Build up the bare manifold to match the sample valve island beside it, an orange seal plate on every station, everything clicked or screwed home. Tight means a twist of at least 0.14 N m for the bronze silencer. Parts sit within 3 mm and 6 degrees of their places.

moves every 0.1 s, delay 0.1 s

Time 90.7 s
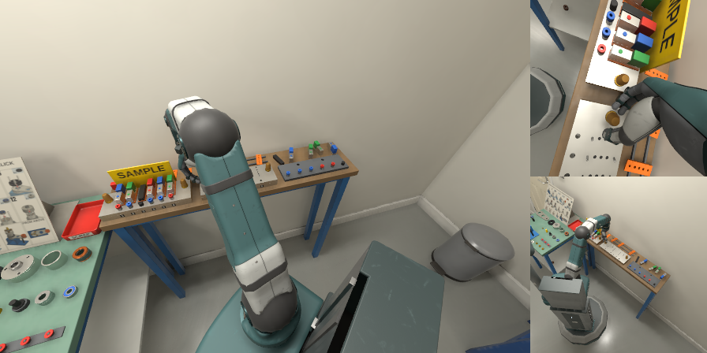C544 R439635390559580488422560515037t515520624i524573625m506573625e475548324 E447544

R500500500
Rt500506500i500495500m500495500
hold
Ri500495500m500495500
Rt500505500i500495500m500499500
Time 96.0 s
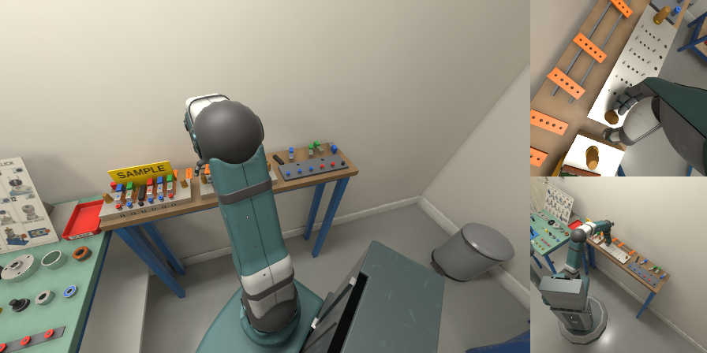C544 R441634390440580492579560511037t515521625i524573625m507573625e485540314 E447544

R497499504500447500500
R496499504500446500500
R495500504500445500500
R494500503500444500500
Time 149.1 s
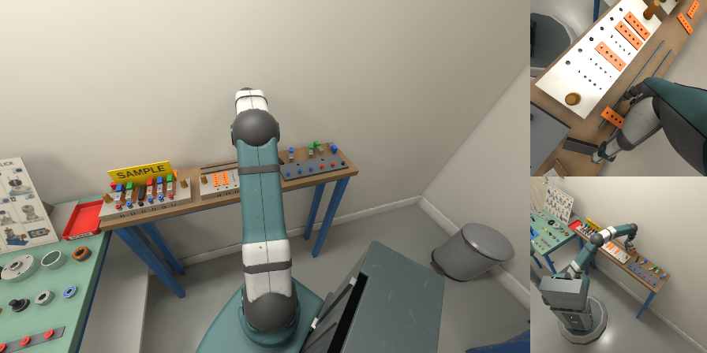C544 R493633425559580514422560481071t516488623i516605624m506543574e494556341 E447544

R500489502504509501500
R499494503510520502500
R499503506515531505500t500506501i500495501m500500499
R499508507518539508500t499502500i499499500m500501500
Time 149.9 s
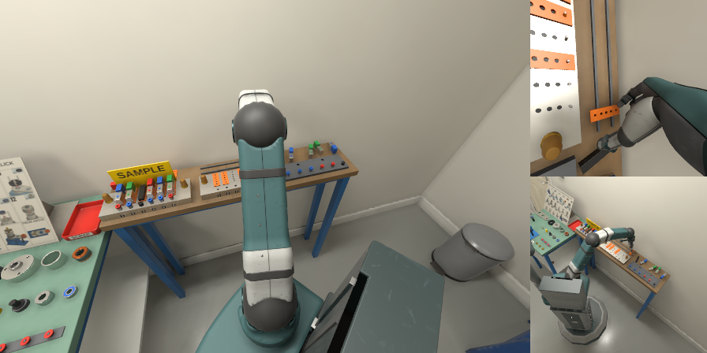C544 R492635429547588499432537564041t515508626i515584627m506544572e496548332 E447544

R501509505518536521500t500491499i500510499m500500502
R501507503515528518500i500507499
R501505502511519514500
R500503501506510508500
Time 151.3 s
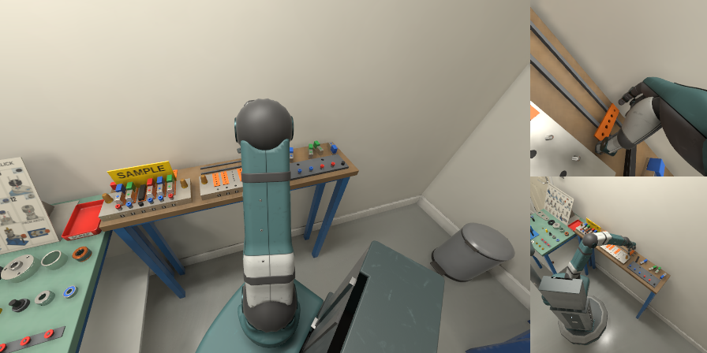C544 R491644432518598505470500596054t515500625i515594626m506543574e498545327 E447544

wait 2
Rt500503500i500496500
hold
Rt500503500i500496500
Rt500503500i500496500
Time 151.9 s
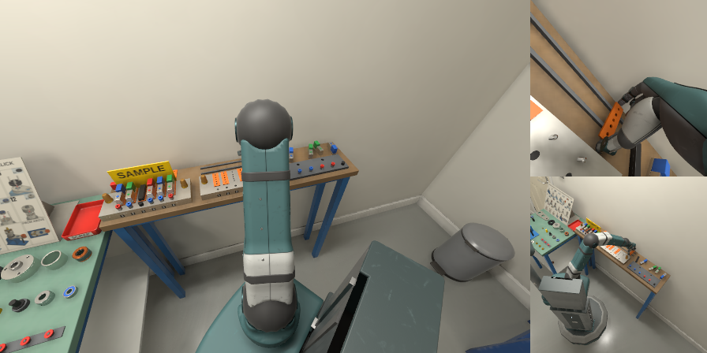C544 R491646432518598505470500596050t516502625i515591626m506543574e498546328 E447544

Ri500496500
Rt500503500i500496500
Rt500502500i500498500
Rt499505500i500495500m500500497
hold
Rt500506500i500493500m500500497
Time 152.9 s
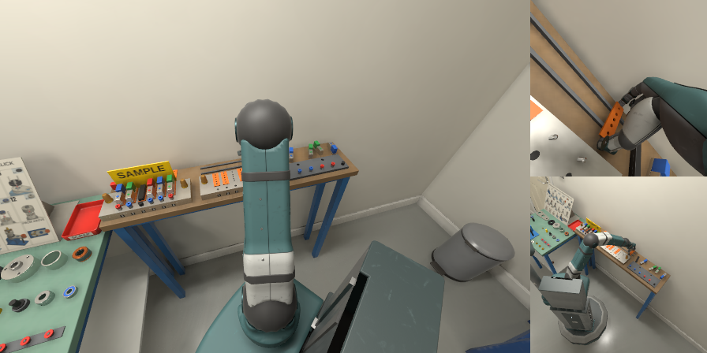C544 R491646432518598505470500596046t515504624i515587625m506543569e498546328 E447544

R500489499m500500497
R500478497
R500469488
R500467478500501501500m500501498
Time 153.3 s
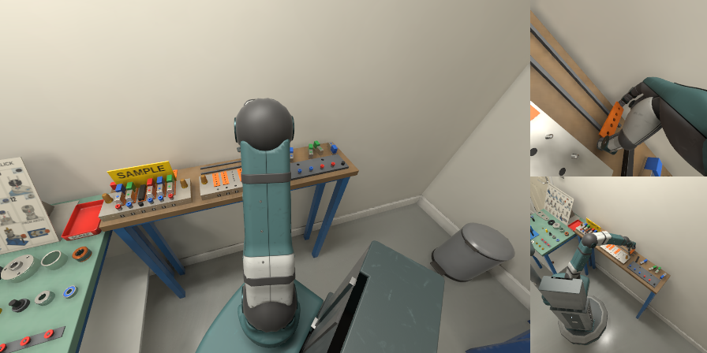C544 R491640431518598506470500596046t516504624i515587625m506544566e498544325 E447544

R500477464
R500489455499501501500
R500497455499501501500
R500501462499501501500
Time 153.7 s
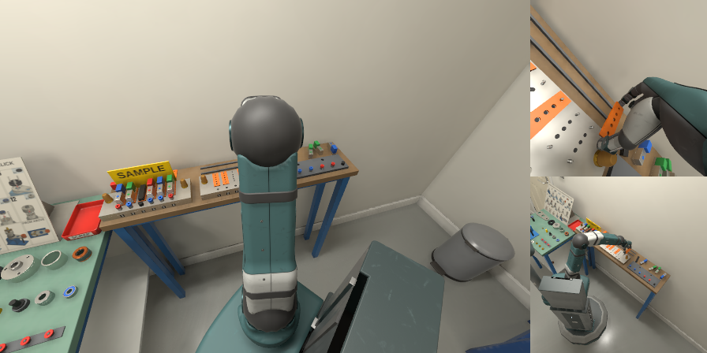C544 R491631415517598505472500596046t516504624i515587625m506544564e499537311 E447544

R500507474
R500512486
R500511495
R500507499499500500500
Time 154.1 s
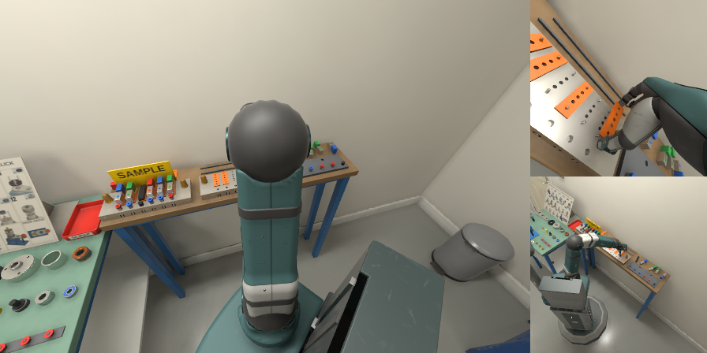C544 R491635405516599505472500596046t516504624i515587625m506544564e499535302 E447544

hold
hold
hold
R500502499
R500505499501499499500
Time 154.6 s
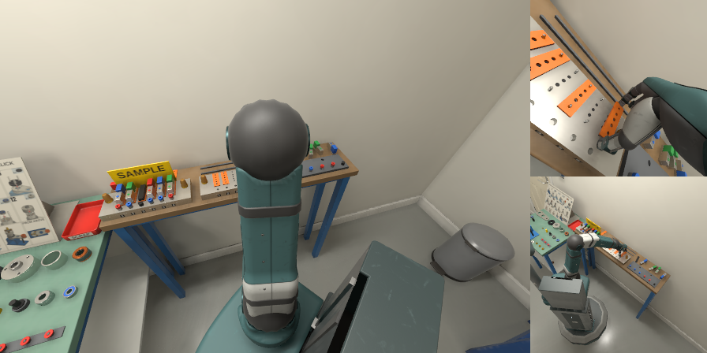C544 R491636405516599504472500596046t516504624i515587625m506544564e499535303 E447544

R500505499
R499504498
R500502499
R501501500t499506500i501493500
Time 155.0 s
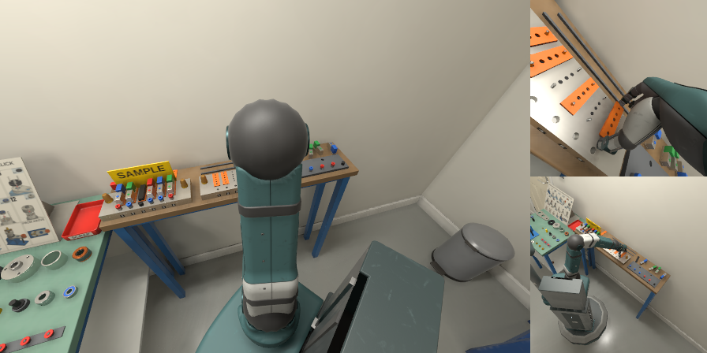C544 R491637405517598505471500596046t516504624i515587625m506544564e499535303 E447544

R501501501
R500501501
R499500501
hold
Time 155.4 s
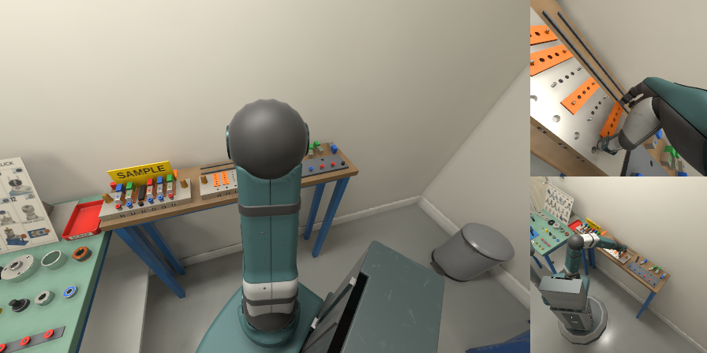C544 R491638405517598505471500596047t515504624i515587625m506544564e499535303 E447544

R499501500
R500501499
hold
hold
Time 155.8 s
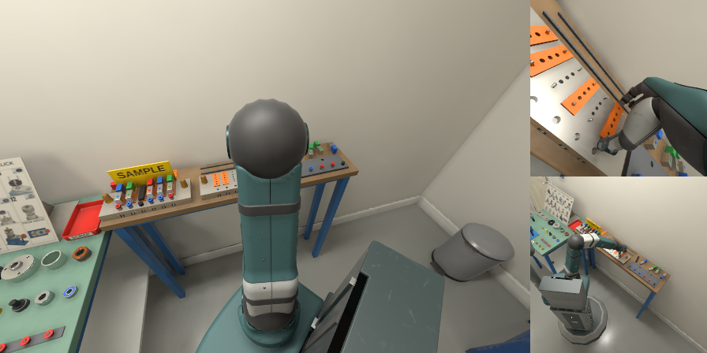C544 R491638405517598505471500596047t515504624i515587625m506544564e499535303 E447544

hold
Rt500503500i500497500
Rt500499500i500499500
Rt500498500i500502500
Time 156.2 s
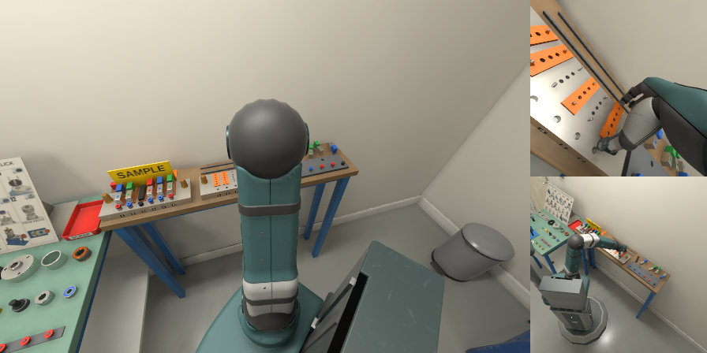C544 R491638405517598505471500596047t515504624i515587625m506544564e499535303 E447544

Rt500496500i500504500
Rt500494500i500508500m500499503
Rt500496500m500499506
Rt500499500i500503500m500499507
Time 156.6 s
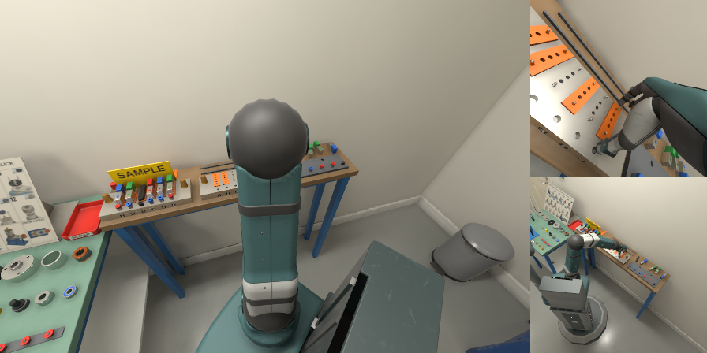C544 R491638405517598505471500596055t515498624i515594625m506544566e499535303 E447544

Rm500500506
R500495500m500500504
R500486500
R500484500m500500502
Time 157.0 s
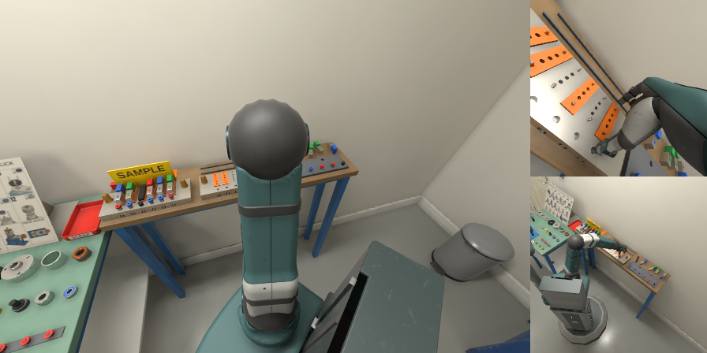C544 R491637405517598505471500596055t515499624i515595625m506543573e499535303 E447544

R500490500
hold
hold
hold
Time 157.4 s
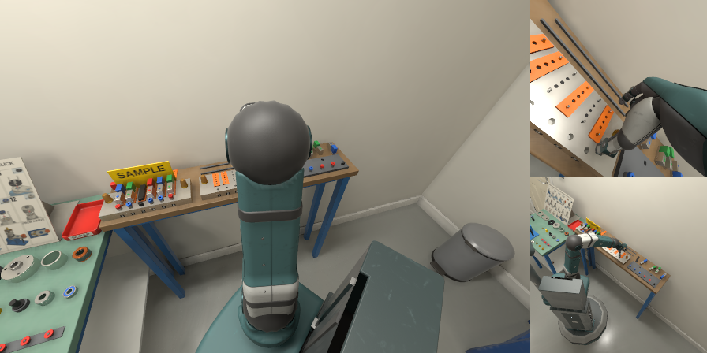C544 R491633405517598505471500596055t515499624i515595625m506543574e499535301 E447544

Rt505503501i500503499m500500501
Rt531519500i502514496m499499515
Rt553546488i506528489m497529545
Rt552570469i508537480m497581544
Rt520580455i509532478m499602514
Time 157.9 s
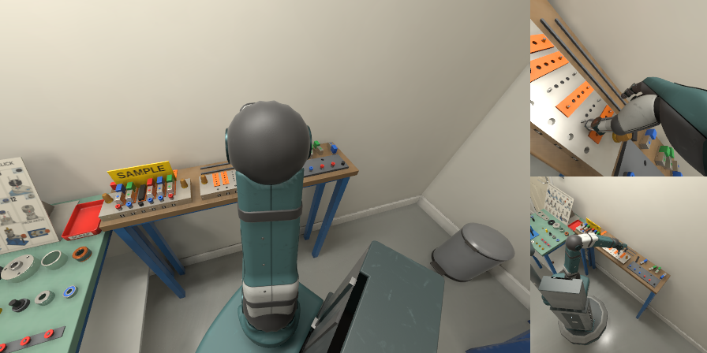C544 R491633405517598505471500596043t558527621i519616618m505554609e499535301 E447544

Rt488565459m501577486
Rt478537477i503510490
Rt486512494i501503497m501507494
Rt494498505i502493507m500481511
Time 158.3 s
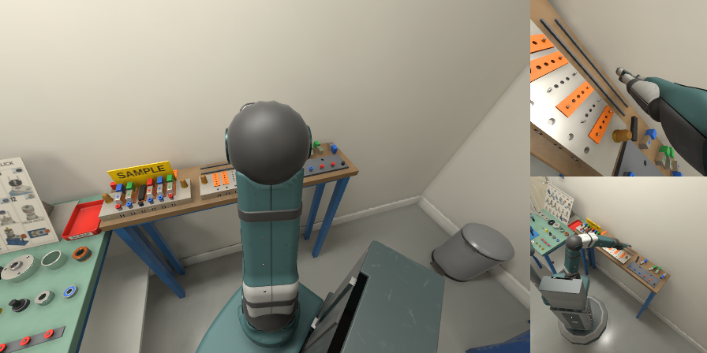C544 R491633405517598505471500596028t560602575i526642598m504647608e499535301 E447544

Rt493489513i502483515m500425514
Rt486483516i503478517m501398476
Rt479482513i501477515m501421442
Rt482487507m501467445
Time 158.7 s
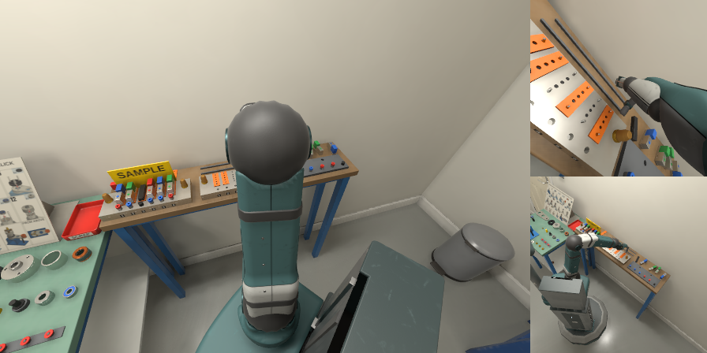C544 R491633405517598505471500596000t547589590i529623614m505554607e499535301 E447544

Rt490492503i500491504
Rt495497500i500496502m500501493
Rt500497500i500498501m500500497
R501497500500501500500t500498500
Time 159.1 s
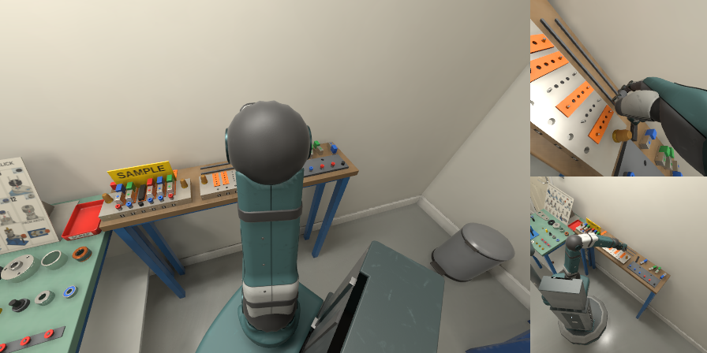C544 R491633405517598505471500596000t532580594i529611621m505540565e499535301 E447544

R504491501500502501500
R510492503501505502500
R519501507502509504500
R529511510502514506500
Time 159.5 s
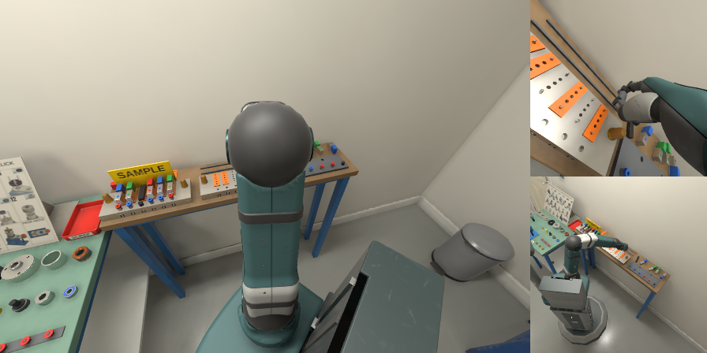C544 R494631406515599505476498597000t533578594i529610621m505540564e500534300 E447544

R536516513502518507500
R539517514503519508500
R537516514504517507500
R531513512503514505500
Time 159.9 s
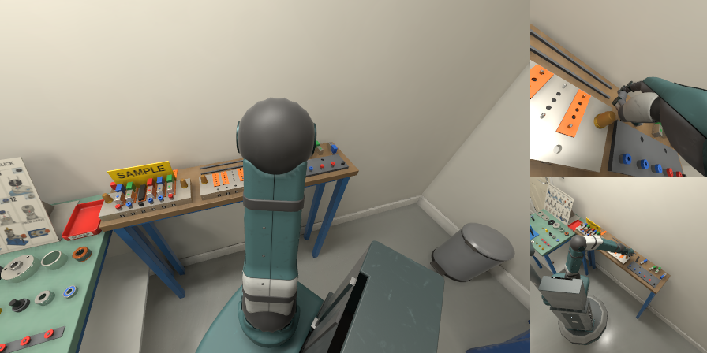C544 R508637411505600506502494600000t533578594i529610621m505540564e502536306 E447544

R523509509502510504500
R515505505502506502500
R508502502
hold
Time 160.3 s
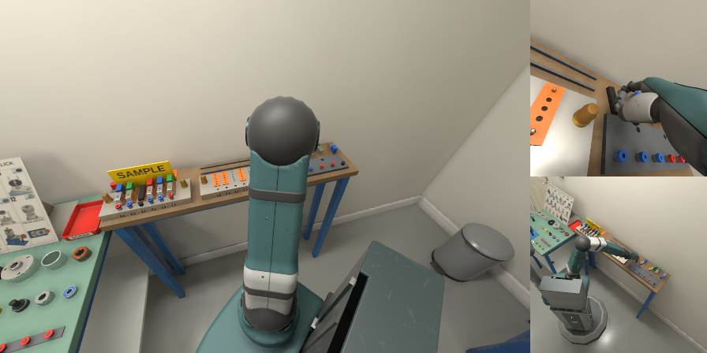C544 R515640415501600509514491599000t533578594i529610621m505540564e504538311 E447544

R501501500500500500500
hold
R500505499
R500514499
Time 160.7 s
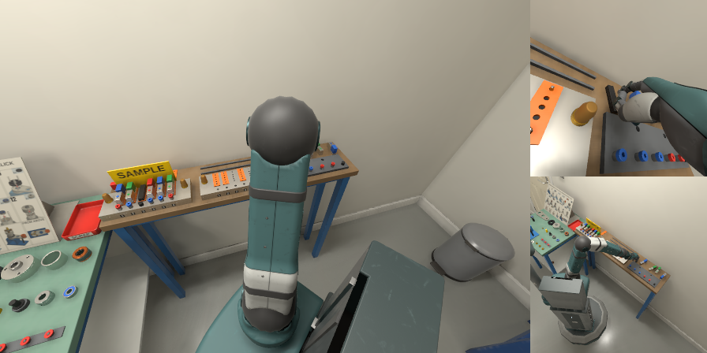C544 R516641415501600509514491599000t533578594i529610621m505540564e505538311 E447544

R499516502
R498509509
R497502513500499500500
R496501513
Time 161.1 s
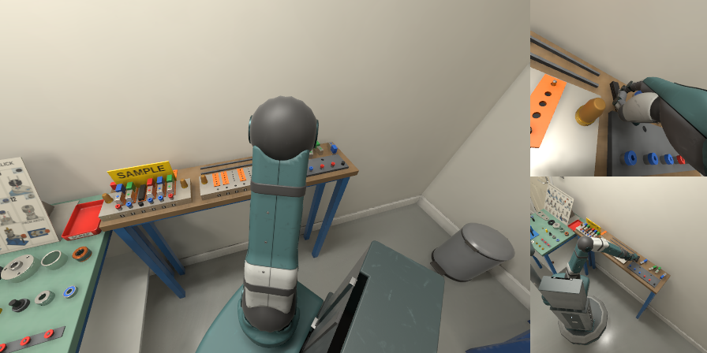C544 R515645417501600509514491599000t533578594i529611621m505540564e505539315 E447544

R497501509i500499500
R499501504
R500495500
R500486498
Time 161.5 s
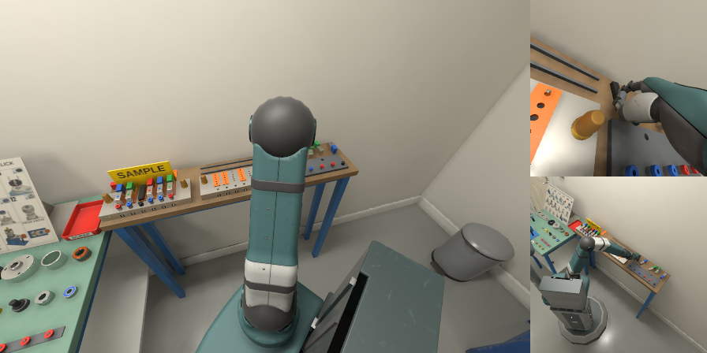C544 R515645420501600509513491599000t533578594i529610621m505540564e505541318 E447544

R500484498
R500490499
hold
hold
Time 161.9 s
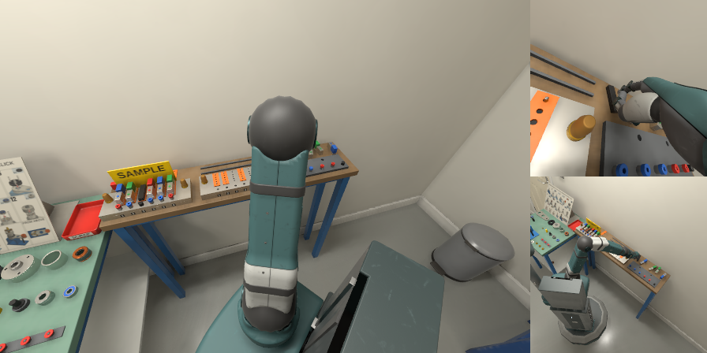C544 R515641419501600509513491599000t533578594i529610621m505540564e505539315 E447544

hold
R499486499499499500500
R495474498
R483471495497496500500
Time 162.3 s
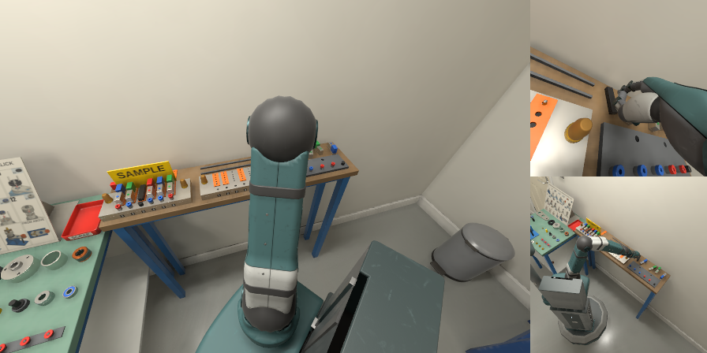C544 R514637419501600508513492599000t533578594i529610621m505540564e504539314 E447544

R469477492494493500500
R455484490491491501500
R446490488489489501500
R441493488488488500500
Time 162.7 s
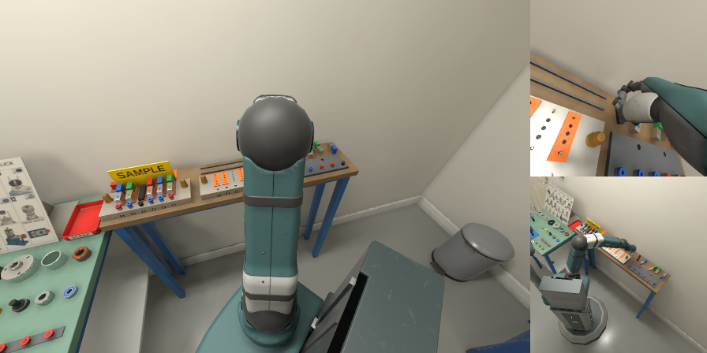C544 R500628415500600499502501600000t533578594i529610621m505540564e502536308 E447544

R439494488488487499500
R438494488488487499500
R436495488488487499500
R435495489488487498500
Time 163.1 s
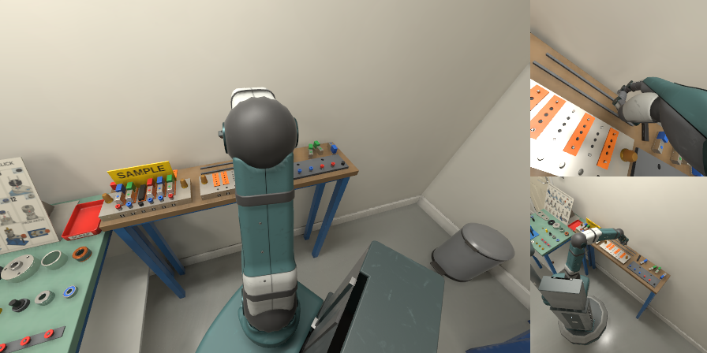C544 R476626410503598482484518597000t533578594i529610621m505540564e497537309 E447544

R435495489488486497500
R434495489489486497500
R434495489489487496500
R434495490489487496500
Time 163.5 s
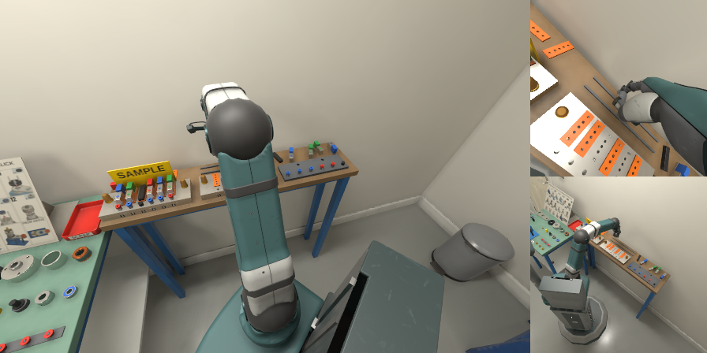C544 R451623405513594468466534588000t533578594i529610621m505540564e489541316 E447544

R433496490489488495500
R435497490490488495500
R439500490491489495500
R451513492493492496500
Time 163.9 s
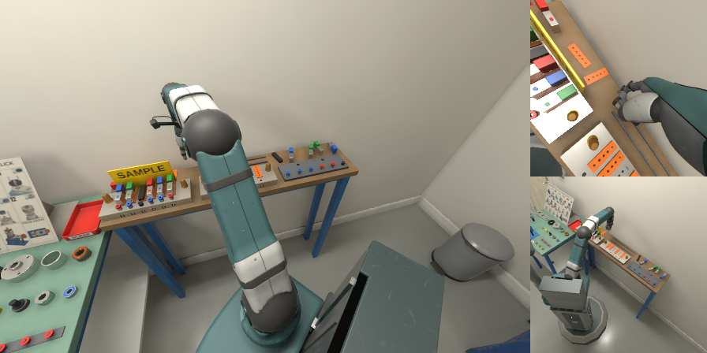C544 R425621401526587458455549574000t533578594i529610621m505540564e475549326 E447544

R465526495495494497500
R481530498497497498500
R493525499
R500514499
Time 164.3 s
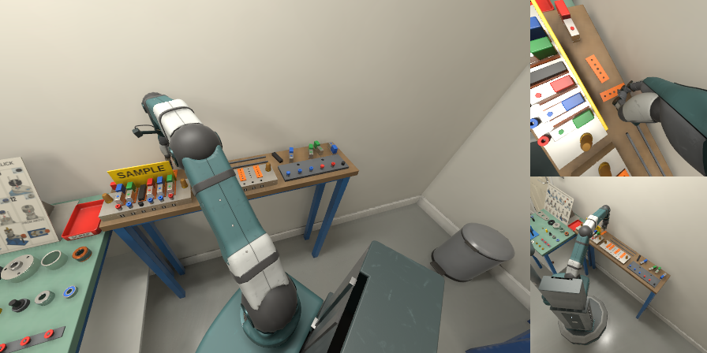C544 R413630399533583454452556567000t533578594i529610621m505540564e464560333 E447544

hold
hold
R500510500
R501518499
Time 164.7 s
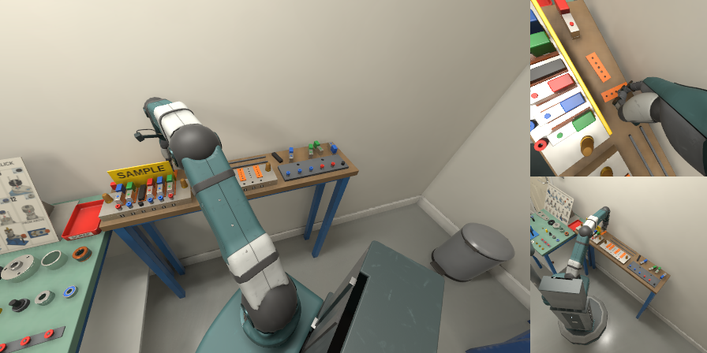C544 R413633399533583454452556567000t533578594i529610621m505540564e464560334 E447544

R509515500500501500500
R518505503501503500500
R525502505500504500500
R526501506500504500500i499501500
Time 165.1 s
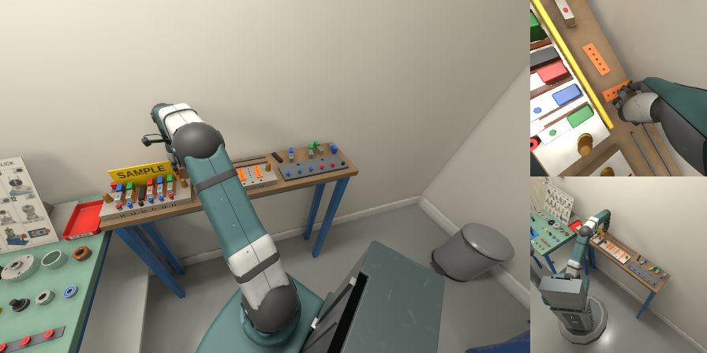C544 R417638400531583454453555569000t533578594i529609621m505540564e465559334 E447544

R524501505500504500500
R521501504499504500500
R513501503499503499500
R505500501
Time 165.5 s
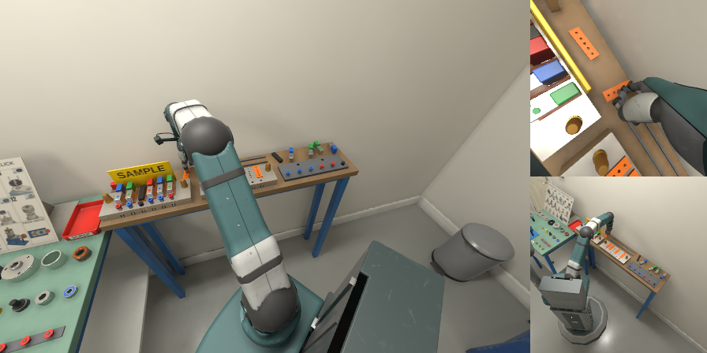C544 R426637401528584453457555572000t533578594i529610621m505540564e470556333 E447544

R500492500i499500500
R498484499i499500500
R498486499
R499494500
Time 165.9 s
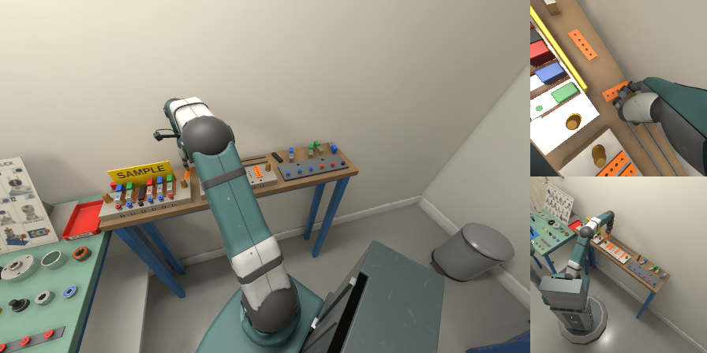C544 R426633401528583452458555572000t533578594i528610621m505540564e471555332 E447544

Ri501500500
R500500500500500500500
hold
R500501500
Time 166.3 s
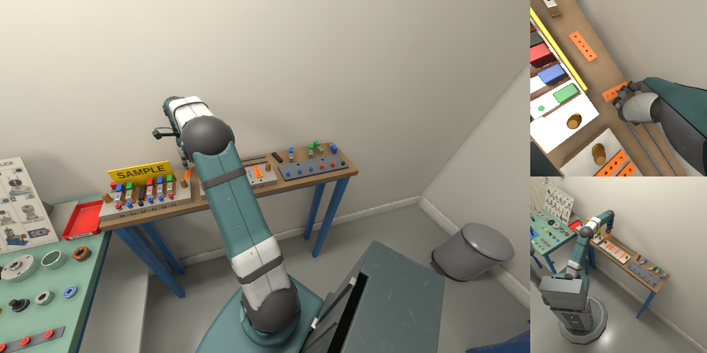C544 R426633401528583452458555572000t533578594i529610621m505540564e471555332 E447544

R499509501
R499517500
R502514494
R506506489
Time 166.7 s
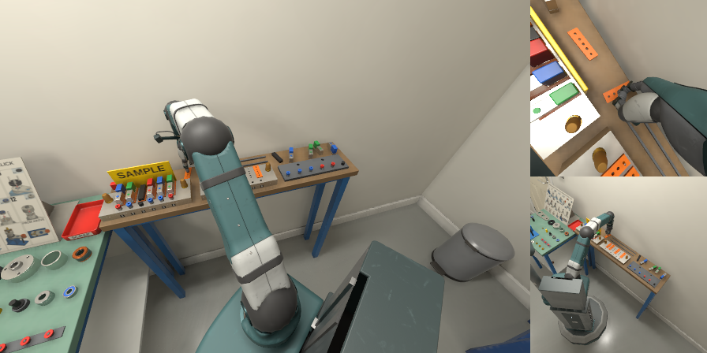C544 R426637401528583452458556572000t533578594i529610621m505540564e471556333 E447544

R506502490
R503500496
R500492501
R499484502i499499500
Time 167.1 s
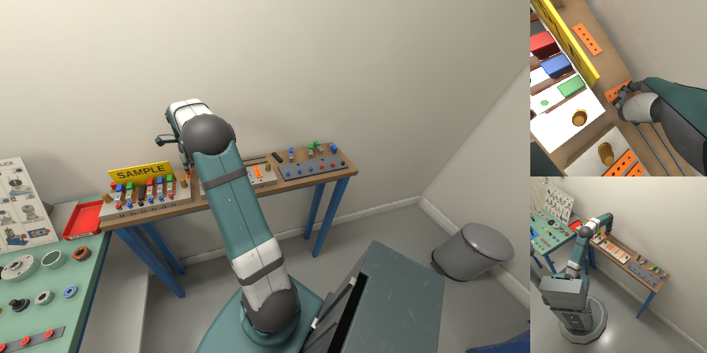C544 R428637398528583453458555572000t533578594i529610621m505540564e472554331 E447544

R499485502
hold
hold
hold
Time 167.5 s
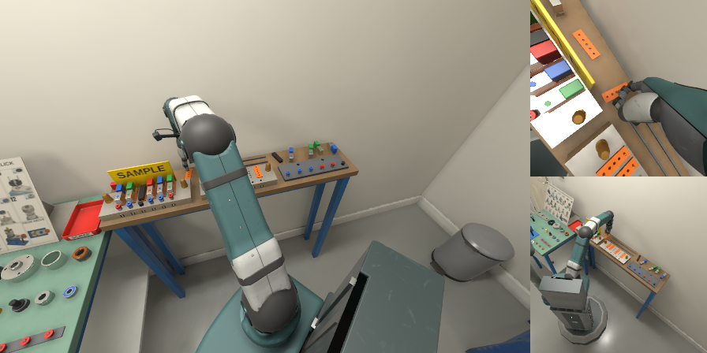C544 R427633399528583452458555572000t533578594i528609621m505540564e472553330 E447544

hold
Rt499494508i498500501m500500501
Rt497473524i494499502m500501504
Rt490436531i491497502m501502507
Rt487425522i492496502m501501506
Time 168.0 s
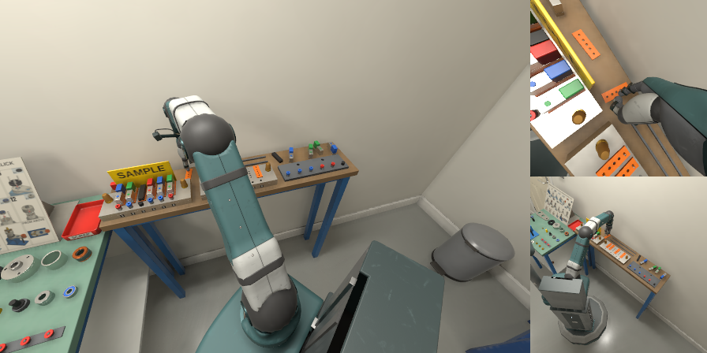C544 R427633399528583452458555572000t531563611i524610622m506540566e472553331 E447544

Rt486440507i493497501m500503507
Rt490464496
Rm500502503
hold
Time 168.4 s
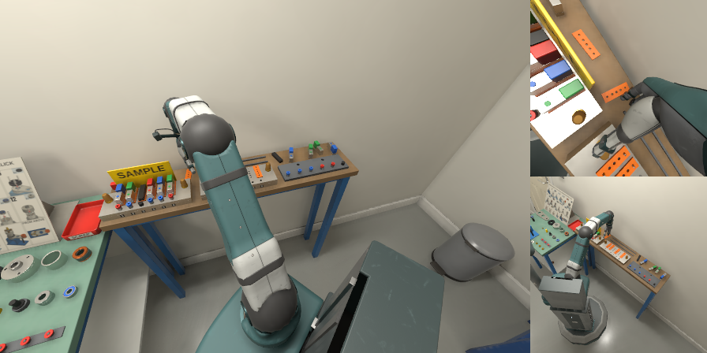C544 R427633399528583452458555572067t516492624i516606624m506543574e472553331 E447544

R500499500t499507501i499495502
R499494501502497501500t500515500i499488501
R497490502505494503500t500516497
R494497505513487506500t500512493i500488496
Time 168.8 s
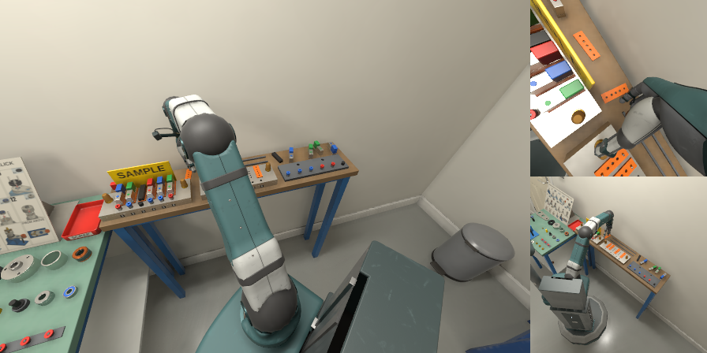C544 R427631399529584455455554572055t515500624i515596626m506544574e472553330 E447544

R491507508520481508500t500511486i500488488
R488514511527475509500t501510486i501487483
R486516512532473509500t500504491i501490486
R487516511532475507500t501505495i501497493
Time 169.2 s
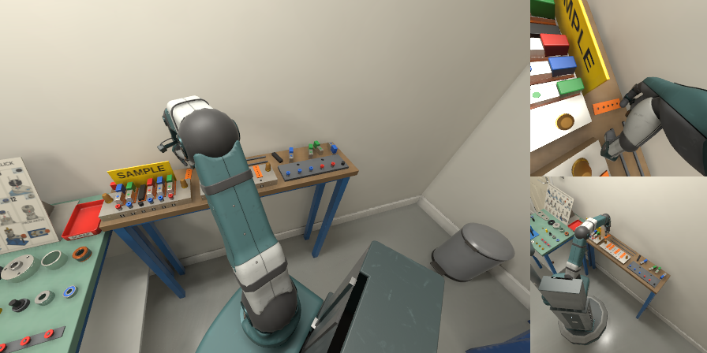C544 R423635405527596491430526567032t516515610i516579611m506544574e475547323 E447544

R489515508529480504500t500499500i500501500
R492517505520487502500t500504498i500498499m500500499
R496519503511493501500t500502499i500498500m500499500
R498513502t500503500i501496499m500500499
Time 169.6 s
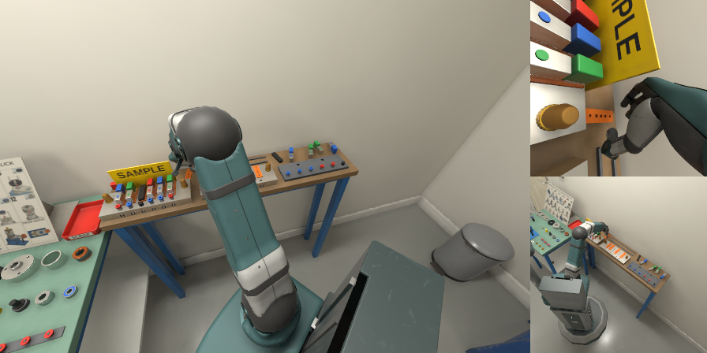C544 R418641410519593531414501551028t516517607i516576607m506544574e477544319 E447544

R499505500t500501500i500500501m500500501
R500500499
Ri500501500
R500501500
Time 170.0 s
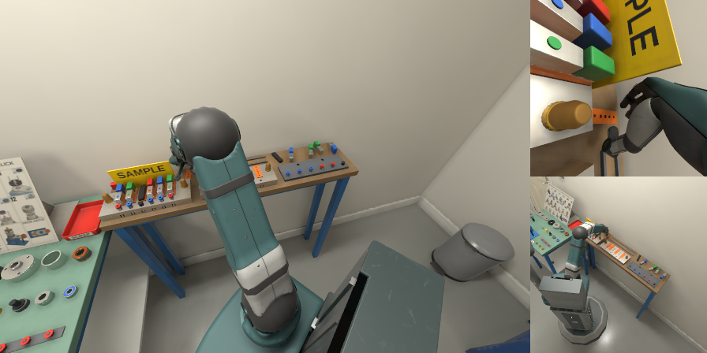C544 R418644410519593533414500550025t516519607i516575608m506543575e476545320 E447544

R500507500
R501513499
R501516499
R500514500
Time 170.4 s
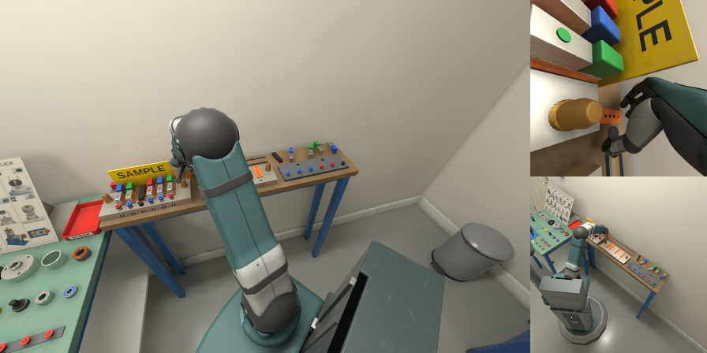C544 R418647409519593532414500550025t516519607i517575607m506544575e475546321 E447544

R500507500501500501500
R500502500
R500500500500500500500
Rt501504499i500495500
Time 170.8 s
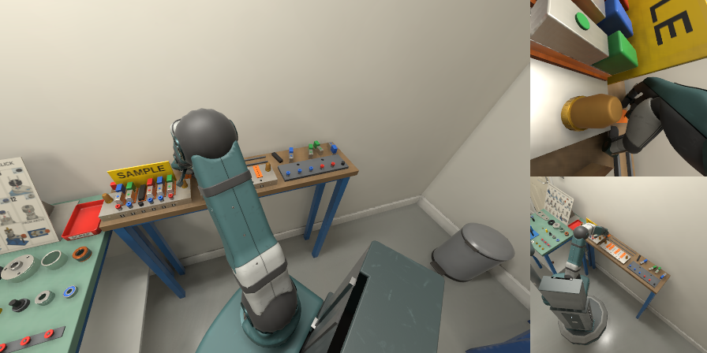C544 R418650410518593533414499551025t516519607i517575607m506544575e474547322 E447544

hold
Rt501504500i500495500
Ri501495500
Ri500495500
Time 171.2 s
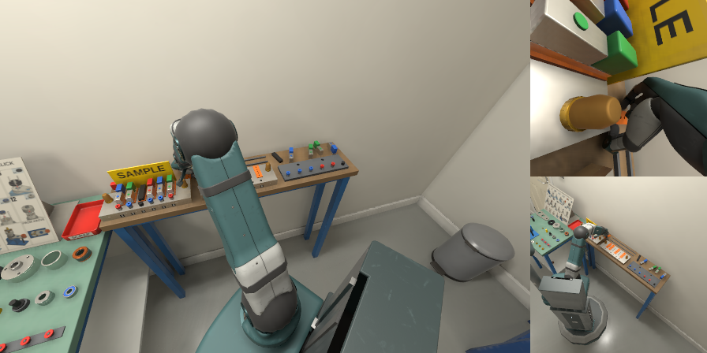C544 R418650410518593533414499550019t517523606i517570607m506544575e474547322 E447544

Rt500502500i500495500
Rt500503500i500501500
Rt500499500i500500501
Rt500501499i500497499m500500498
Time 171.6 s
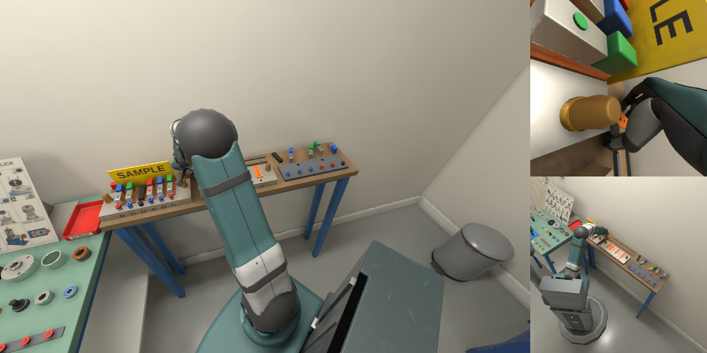C544 R418650410518593533414499550015t517525607i517567607m506544575e474547322 E447544

Rm500500497
Rt500502499m500500497
Rt500503500i500497500m500500497
Rm500500497
